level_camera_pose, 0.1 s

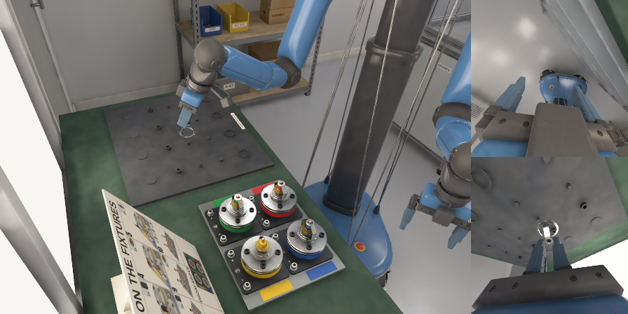R -131 583 813, -36 93 9, -22 1 -97, 18. L 463 658 492, 0 100 0, -87 0 49, 94. Base. Camera 704, 2 66 75, 100 -2 0
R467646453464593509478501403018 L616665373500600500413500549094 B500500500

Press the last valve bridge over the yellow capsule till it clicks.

R472644439462593497510500400000 L616664373
